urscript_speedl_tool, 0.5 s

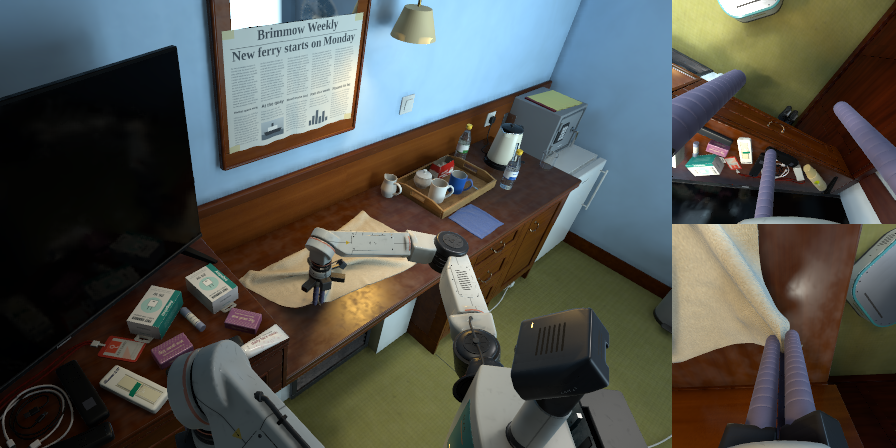R 41 1098 971, 0 100 0, 100 0 -9, 9. L -100 724 286, 0 100 0, -7 0 -100, 116. Camera 1205, 6 62 78, 100 -9 0

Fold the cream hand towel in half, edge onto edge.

speedl(in_tool([-0.167, -0.040, 0.011, 0.00, 0.01, 0.39]), a=5) # right
rq_move(246) # right
speedl(in_tool([0.000, 0.000, 0.000, 0.00, 0.00, 0.00]), a=5) # left
rq_move(0) # left
